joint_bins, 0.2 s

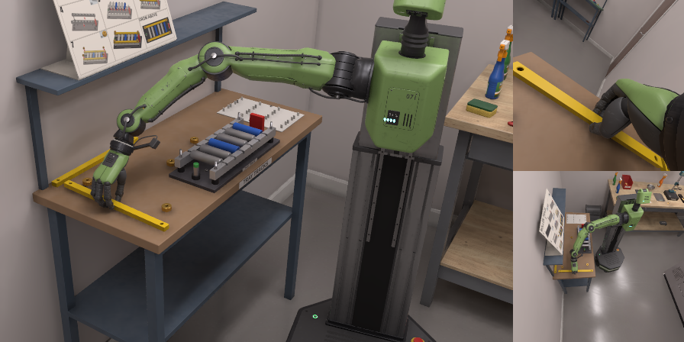R joints -54 98 54 28 108, 380 -705 16, 1 -1 -100, 98 -22 2, 16, tips 15 28 125, 21 59 126, 4 60 125, -13 59 122. Torso joints 683. Base. Camera 1693 71 964, -84 -24 -49, -30 95 5

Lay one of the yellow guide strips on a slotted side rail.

128 129 126 131 129 4 128 128 128 128 128 128 128 128 128 128 128 128 145 128 128 128
